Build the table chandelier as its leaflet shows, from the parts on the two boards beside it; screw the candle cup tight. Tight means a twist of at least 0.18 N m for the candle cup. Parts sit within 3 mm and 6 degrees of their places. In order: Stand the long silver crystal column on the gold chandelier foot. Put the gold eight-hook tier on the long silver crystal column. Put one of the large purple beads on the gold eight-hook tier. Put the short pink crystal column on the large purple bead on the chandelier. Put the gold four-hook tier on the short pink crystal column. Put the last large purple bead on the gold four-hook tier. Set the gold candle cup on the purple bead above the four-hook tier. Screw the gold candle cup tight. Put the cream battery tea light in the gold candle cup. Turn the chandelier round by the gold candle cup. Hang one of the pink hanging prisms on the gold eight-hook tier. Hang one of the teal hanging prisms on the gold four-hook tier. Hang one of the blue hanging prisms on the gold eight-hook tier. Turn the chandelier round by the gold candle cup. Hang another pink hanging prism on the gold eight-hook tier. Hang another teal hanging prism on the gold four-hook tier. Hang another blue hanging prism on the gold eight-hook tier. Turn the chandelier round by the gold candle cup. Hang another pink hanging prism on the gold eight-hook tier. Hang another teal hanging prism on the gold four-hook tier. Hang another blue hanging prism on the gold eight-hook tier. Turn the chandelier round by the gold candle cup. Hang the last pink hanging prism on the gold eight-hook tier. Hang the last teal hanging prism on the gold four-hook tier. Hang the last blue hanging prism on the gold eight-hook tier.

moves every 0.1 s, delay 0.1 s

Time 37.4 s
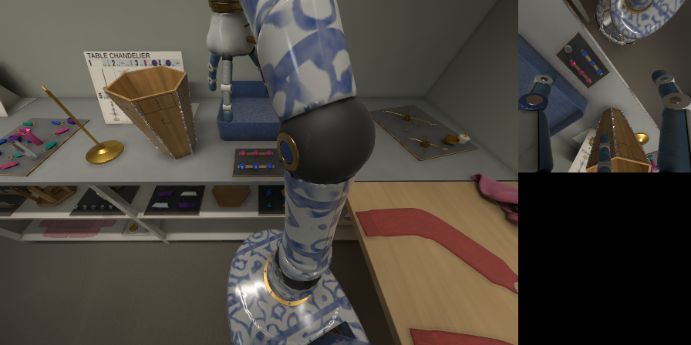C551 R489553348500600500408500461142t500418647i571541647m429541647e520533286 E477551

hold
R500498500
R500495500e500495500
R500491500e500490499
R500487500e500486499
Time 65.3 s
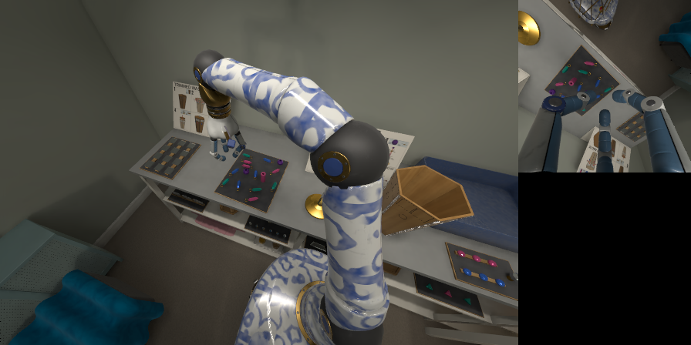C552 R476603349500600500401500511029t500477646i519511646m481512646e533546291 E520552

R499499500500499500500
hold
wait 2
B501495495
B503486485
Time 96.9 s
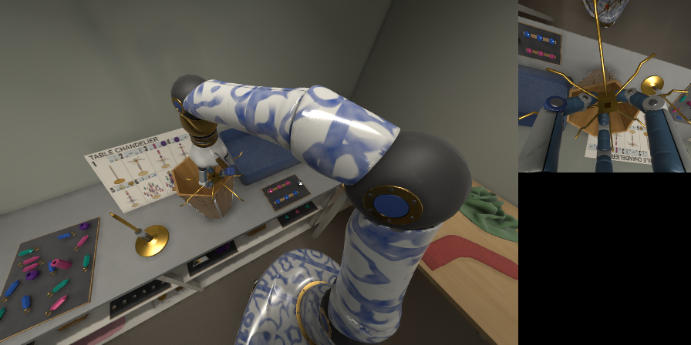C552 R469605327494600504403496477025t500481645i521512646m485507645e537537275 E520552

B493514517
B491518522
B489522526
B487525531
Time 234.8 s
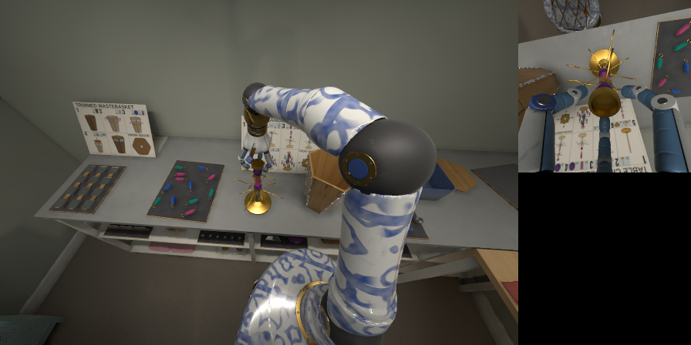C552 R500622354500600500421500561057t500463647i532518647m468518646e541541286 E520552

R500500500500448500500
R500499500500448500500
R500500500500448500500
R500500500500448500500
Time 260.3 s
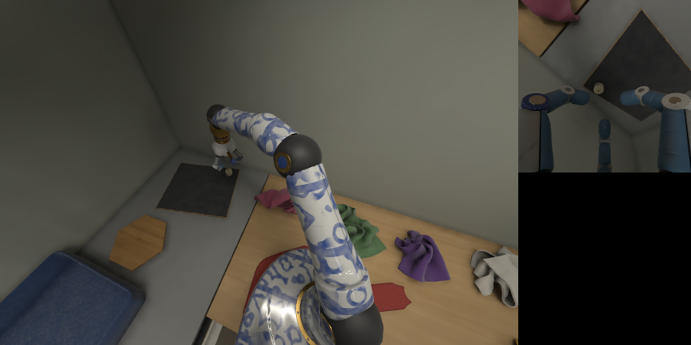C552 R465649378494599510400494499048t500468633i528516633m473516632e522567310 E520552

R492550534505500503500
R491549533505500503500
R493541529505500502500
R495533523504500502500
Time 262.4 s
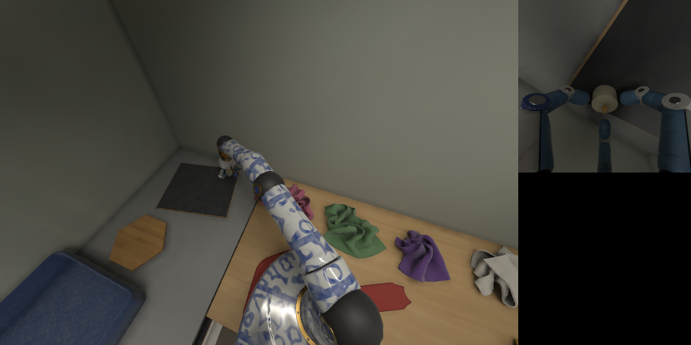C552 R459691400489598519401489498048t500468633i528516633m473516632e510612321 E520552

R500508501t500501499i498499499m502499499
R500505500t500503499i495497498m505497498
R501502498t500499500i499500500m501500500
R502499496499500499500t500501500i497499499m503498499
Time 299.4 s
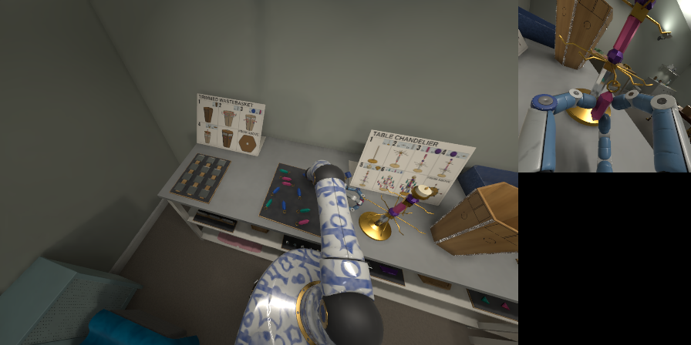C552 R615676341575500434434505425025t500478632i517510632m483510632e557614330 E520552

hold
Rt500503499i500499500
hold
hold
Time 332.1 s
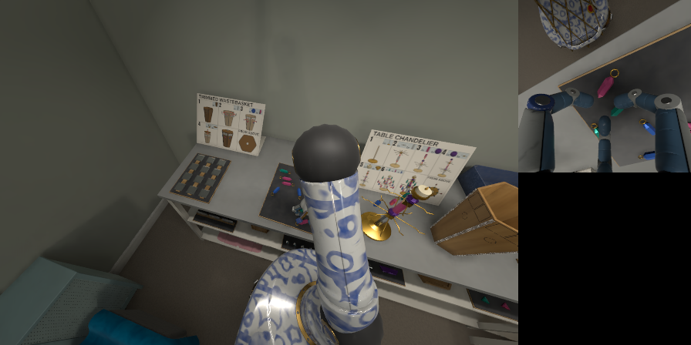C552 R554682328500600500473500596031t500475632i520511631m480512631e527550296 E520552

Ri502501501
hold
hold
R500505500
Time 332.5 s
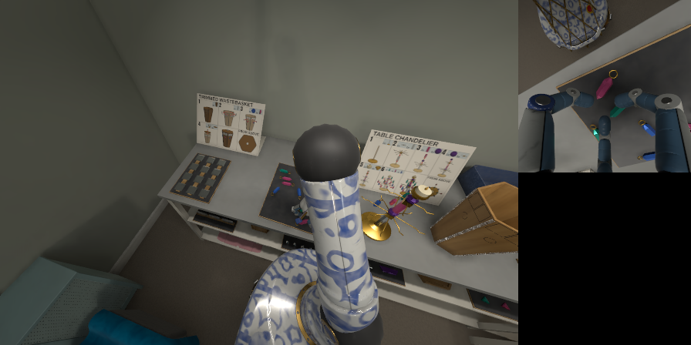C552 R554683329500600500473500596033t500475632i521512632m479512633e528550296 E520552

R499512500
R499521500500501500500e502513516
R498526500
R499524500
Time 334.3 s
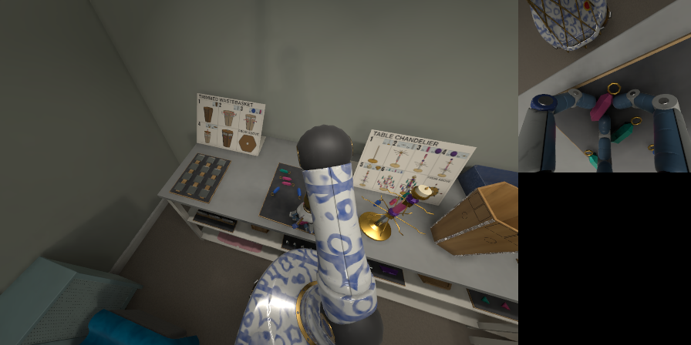C552 R553696329500600500474500596026t500478632i518510632m482510632e532558306 E520552

R500495500t500502500i498499500
R501489500499499500500t500501501i502500502m500499501
R505480503497494499500t500501500
R510474506494488497500
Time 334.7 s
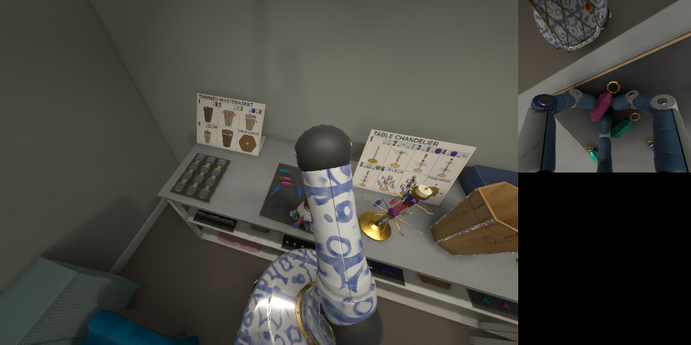C552 R553693329500600499472501596025t500478632i517510632m483510632e531557305 E520552

R518477510489478493500t500503499i499499500
R525484514484470490500e473519508
R528488516481466490500i499498499m501498499e477525514
R529490515480465491500e485526516
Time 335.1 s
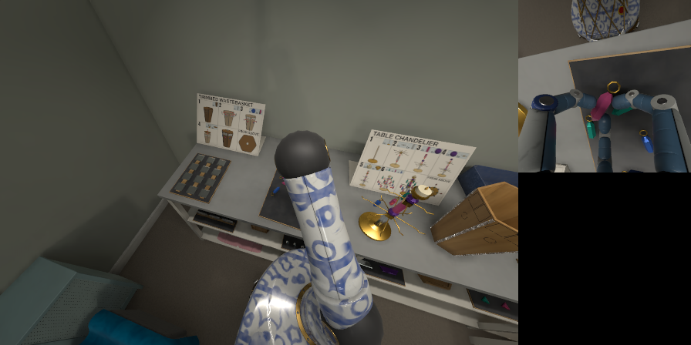C552 R562684333513598484441521578025t500479632i517510632m483510633e522559303 E520552

R530490515478466492500
R530490516476467494500
R530490516474468496500
R529491515473469497500
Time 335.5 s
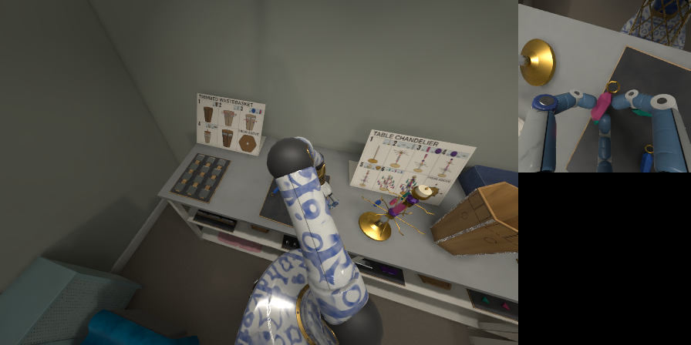C552 R576679340535587465416546529024t500479633i517509632m483510632e519570311 E520552

R529491514472471499500e506530520
R529491515470472501500
R530491515468474502500
R530492514467476503500
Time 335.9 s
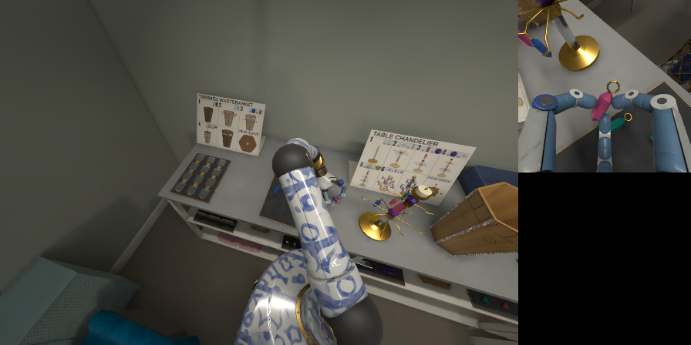C552 R589675346554568450416545471024t500479633i517509632m483510632e522582319 E520552

R530492513466478503500
R529494510467481503500
R527498503471484503500e511529510
R524502495477488503500e506521506
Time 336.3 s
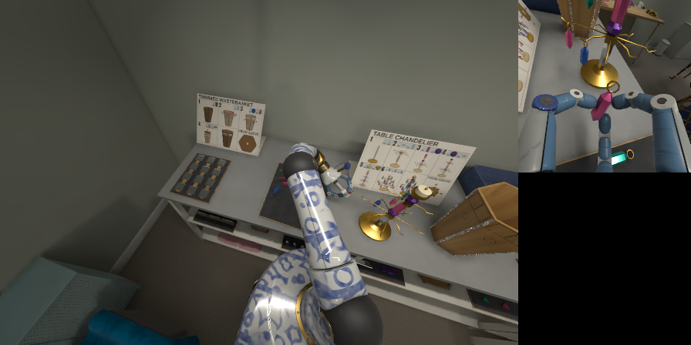C552 R602671351568544441429517431024t500479633i517509632m483510632e531595326 E520552

R516503493485493502500
R508503495493497501500
hold
R500500499
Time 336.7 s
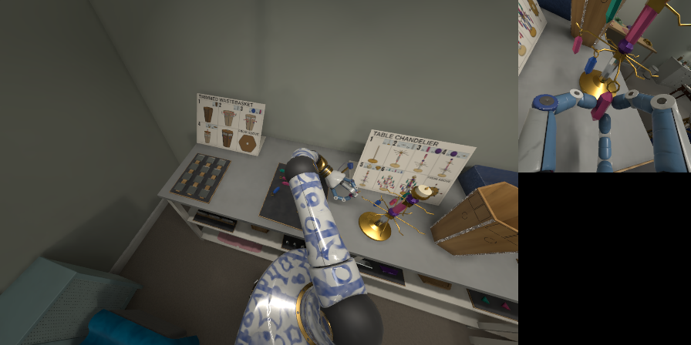C552 R608671348572534440436501424024t500479633i517509632m483510632e533601328 E520552

hold
Ri500499500
hold
hold
R502500498499500498500
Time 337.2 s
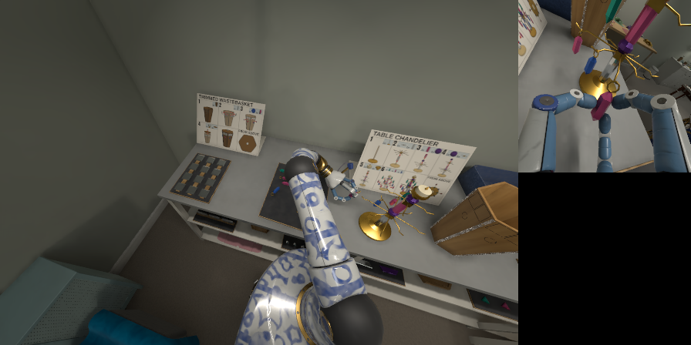C552 R608671348572534440436501423024t500479633i517509632m483510632e533601328 E520552

R503501496498501495500
R505503493497502492500
R507504490496502490500
R508505489494501489500
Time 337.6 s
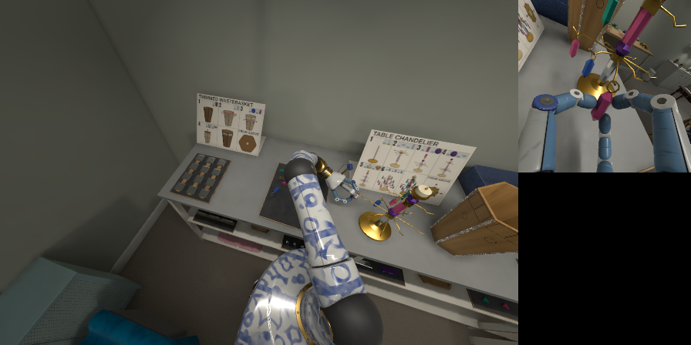C552 R609672347573528438435503424025t500479633i517509632m483510632e533605329 E520552

R508505491493501490500
R509505492492500491500
R509505492492500491500
R506506494494500493500
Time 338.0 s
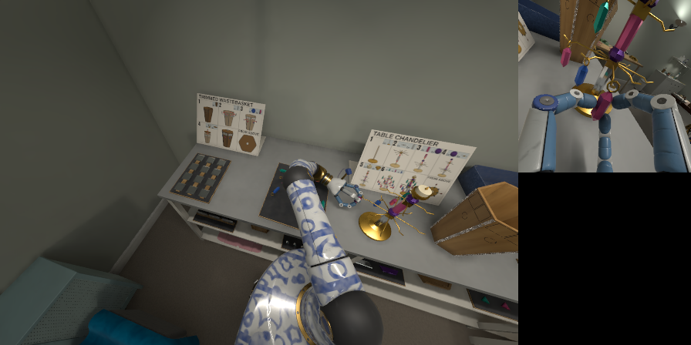C552 R613673342575510435434506425025t500479633i517509632m483510632e533616329 E520552

R504506496496500496500
R503504498498500498500
R502502499499500499500
hold
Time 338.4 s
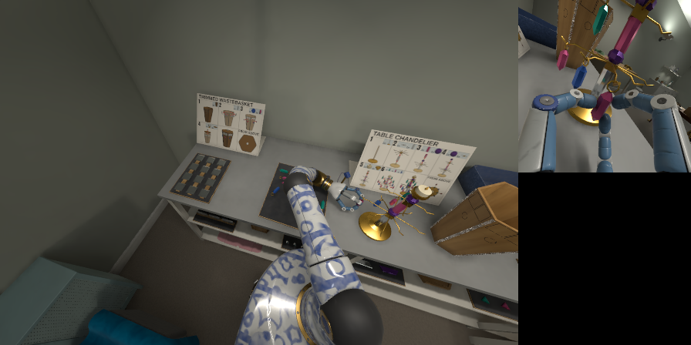C552 R615676341576500435435506425025t500479633i517510632m483510632e535623329 E520552

hold
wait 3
Rt500501499m500499500
Rt500500499i499500500m501500500
Rt500499500i501501500m499501500
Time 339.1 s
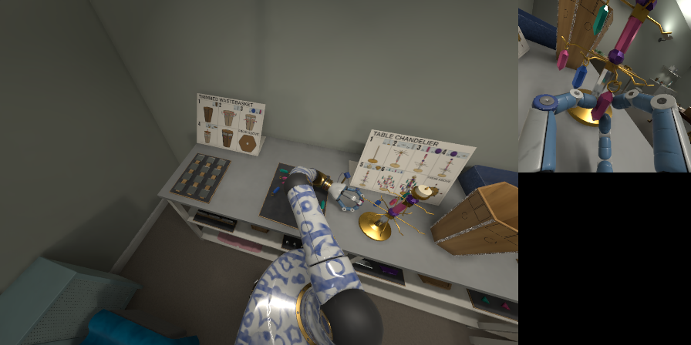C552 R615676341576500435435506424025t500479633i517510632m483510632e535623329 E520552

Rt500498500i502501500m498501500
Rt500497500i503501500m497501500
Rt500497500i503501500m497501500
Rt500493500i507504500m493504500
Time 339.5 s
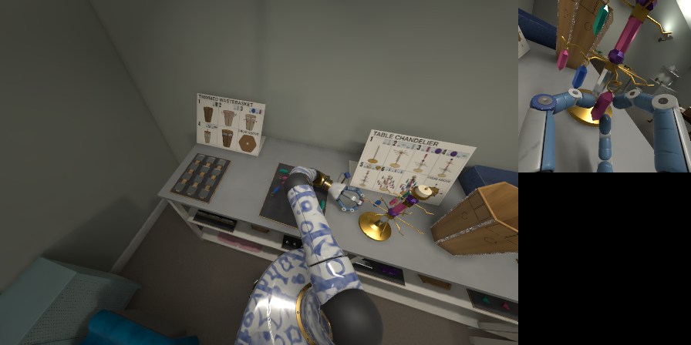C552 R615676341576500435435506424028t500477633i519511632m481511632e535623329 E520552

hold
hold
hold
R496500503
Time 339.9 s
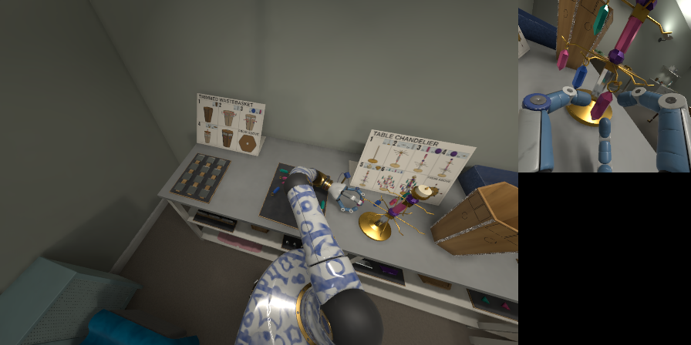C552 R615676341576500435435506424042t500470632i525514632m475515632e535623329 E520552

R490499508501500500500
R480495515503501500500
R473491520508502501500i499500500m501499500
R474494515521505505500i498499499m502499499e491476500
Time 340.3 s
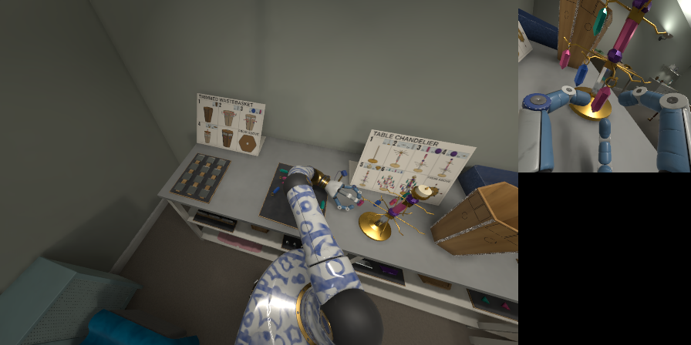C552 R610675344575501434434507425044t500470633i526514632m474515632e534623329 E520552

R477500506533508508500m502498499e490453498
R479503502539510510500t500503500i499499500m501499500e491439494
R479504501540512511500t500500499i498499500m502499500e492438490
R479504501539514512500t500503500i499500501m501500501
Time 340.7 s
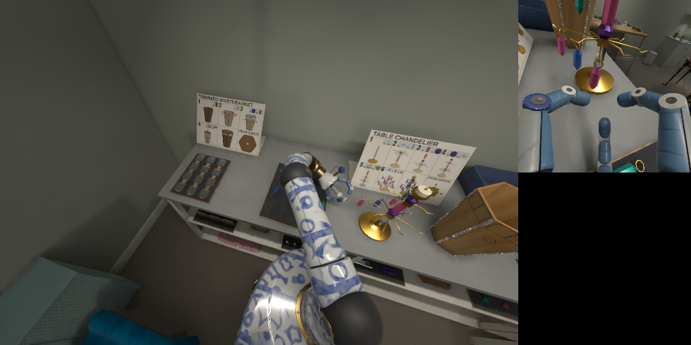C552 R600676348567537436426529440041t500470632i524514632m476514632e530606328 E520552

R479504501539516513500t500502500i498499500m502499500
R480504501537519514500i499500501m500500501
R480504500534521516500i498499499m502499499
R481505500531522518500t500501499i498499499m502498499
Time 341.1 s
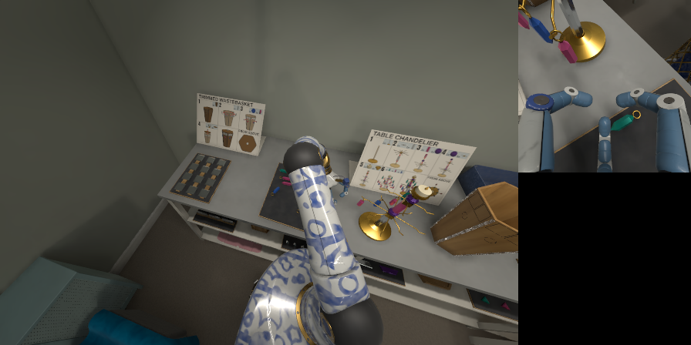C552 R590679349542580457409538481037t500473632i522513632m478513632e531580321 E520552

R482505499530523519500t500501500i499499500m501499500e530458477
R485505499526520517500t500501500i498499500m502499500
R488504499520516514500t500501501i501500501m499500501
R493502499513510509500
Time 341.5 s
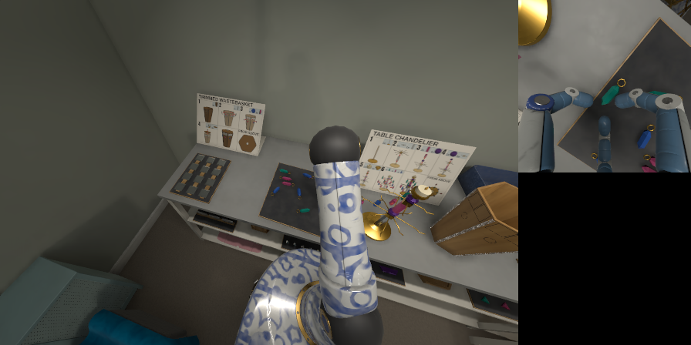C552 R580682350510599488404512523034t500474632i521512632m479512632e541562311 E520552

R497500499506505505500
hold
hold
hold
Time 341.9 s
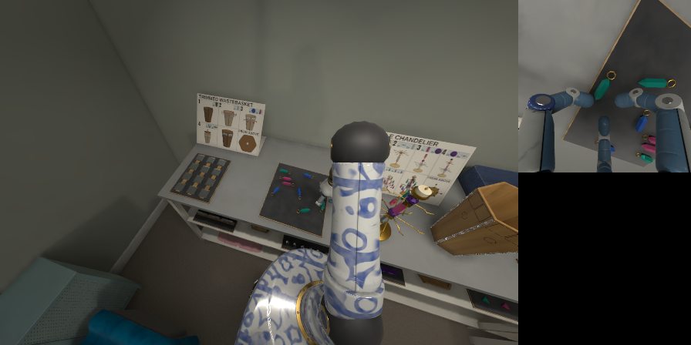C552 R578683350501600500406500534034t500475633i522512632m478512633e548557308 E520552

R500501500500500500500
hold
R500500500
hold
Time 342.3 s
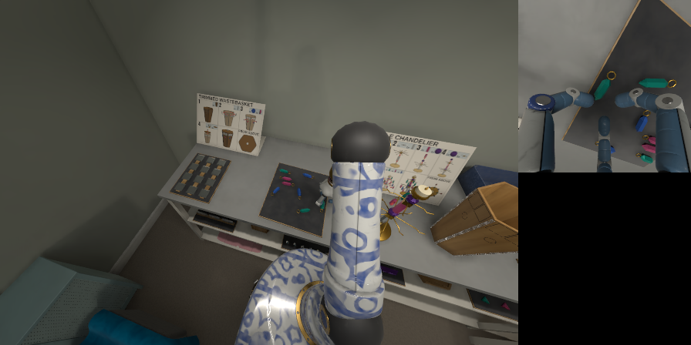C552 R578683350500600500406500534034t500475633i522512632m478512633e548558308 E520552

hold
R500505500
R501512500500501500500
R501521501
R501527501500502501500
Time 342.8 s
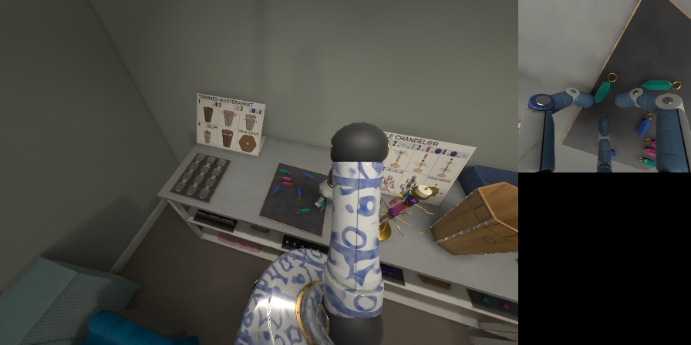C552 R578687350500600500406500535034t500475633i522512632m478512633e549559309 E520552

R501524500
R501517500
R500510500
R500505500
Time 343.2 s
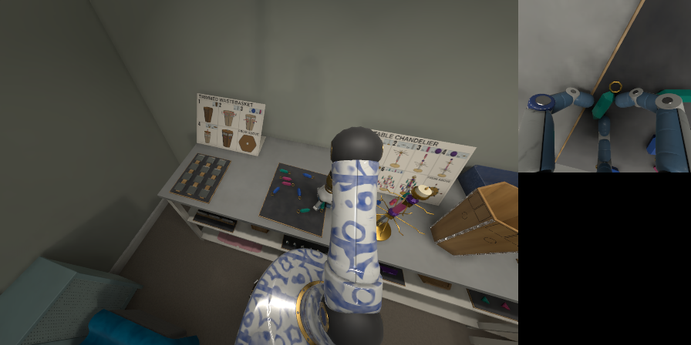C552 R579696351499600500407500536034t500475633i522512632m478512633e552565314 E520552

R500502499m500501500
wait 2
Rt500502501i498499501m502500501
Rt500505501i496498501m504498501
R500502500t500504500
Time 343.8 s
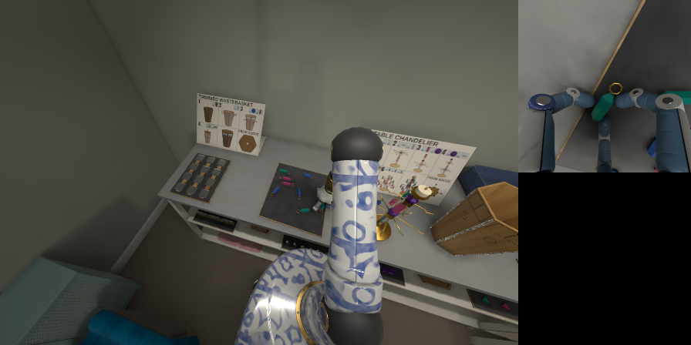C552 R579696351499600500407499536033t500476632i521512632m479512632e552566315 E520552

Rt500504500i496498500m504498500
Rt500503500i496497500m504498500
Rt500498500i499500500m501500500
Rt500500499i498499499m502498499
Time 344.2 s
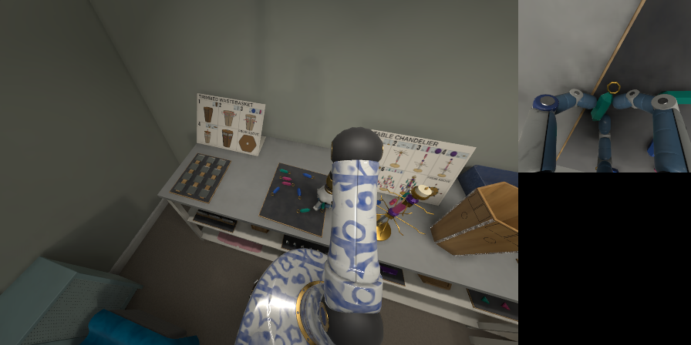C552 R579696351500600500407499536025t500479633i517510632m482511633e552566315 E520552

Rt500501499i497498498m503497498
R500497500i498499499m503498499
R500491499e493495497
R502479499498497498500i501500501m501499500e486491493
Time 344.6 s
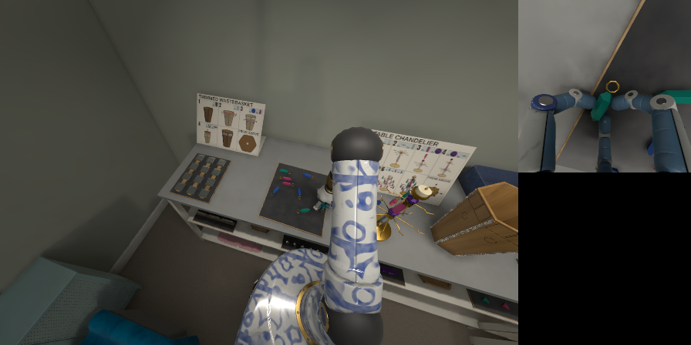C552 R578695350499600500407499536024t500478632i516509631m483510632e552566314 E520552

R505469499494493496500
R513463499487485491500
R520461499480477487500i500499500m500498499
R523460499476473485500
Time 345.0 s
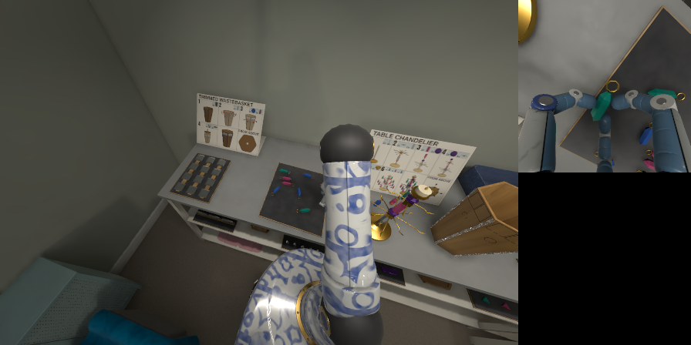C552 R583682350510599488403512520024t500478632i517510632m483510632e545562311 E520552

R525461498474473484500
R526462497472474485500e479517510
R525462497470475487500e484520512
R525463497468477489500e490521513
